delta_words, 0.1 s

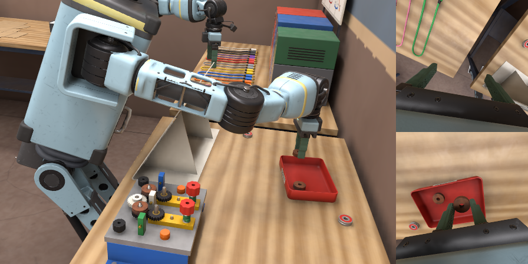R 347 567 1039, 0 100 -1, 4 1 100, 36. L 81 446 1561, 0 100 0, 12 0 -99, 110. Base. Camera 654, 2 45 89, 100 -6 0

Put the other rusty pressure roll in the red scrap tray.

R down 23 away 1 close 34 L right 0 B500500500
